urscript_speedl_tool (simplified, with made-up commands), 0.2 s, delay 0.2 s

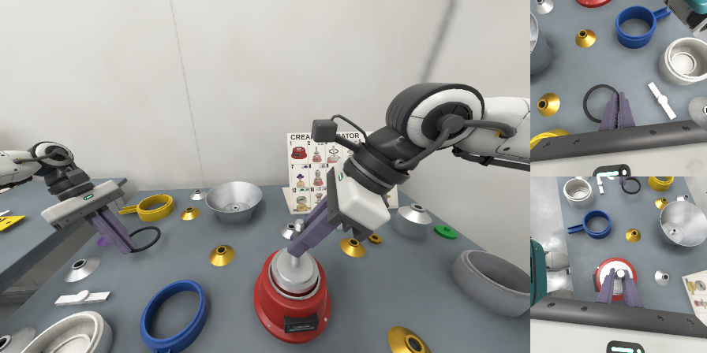R 59 259 231, -44 89 13, 28 -1 96, 17. L -356 373 321, 43 89 -13, -30 1 -95, 5. Base. Camera 1207, 0 46 89, 100 0 0

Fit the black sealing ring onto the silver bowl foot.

right: speedl(in_tool([0.001, 0.002, -0.001, -0.28, 0.00, 0.55]), a=5)
right: rq_move(239)
left: speedl(in_tool([0.000, 0.000, 0.000, 0.00, 0.00, 0.00]), a=5)
left: rq_move(255)
set_base([0.000, 0.000, 0.00])
